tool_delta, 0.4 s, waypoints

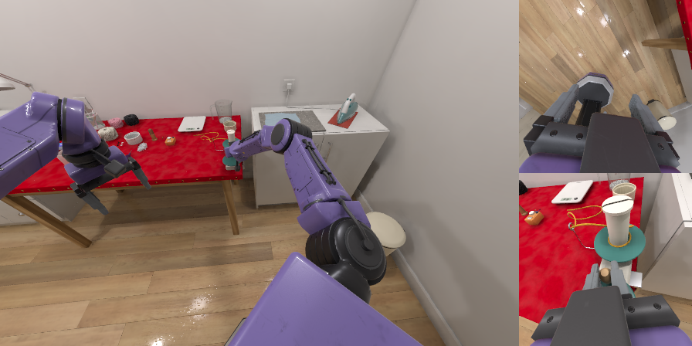R -159 572 771, -36 54 76, 90 1 43, 22. L -346 352 281, 0 100 0, 64 0 77, 94. Camera 1395, 0 70 72, 100 0 0

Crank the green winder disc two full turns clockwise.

R497511495500500500497 L499501500500500500500
